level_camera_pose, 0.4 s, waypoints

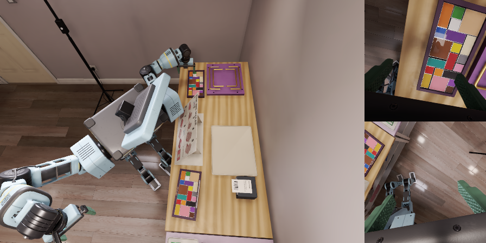R -438 780 42, 0 100 0, -73 0 -69, 110. L -53 1160 1144, -1 100 0, 100 1 -5, 110. Base. Camera 1310, -6 86 51, 100 7 0
R391695261500600500427500431110 L487790536499600500600501495110 B500500500

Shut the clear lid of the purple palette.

done
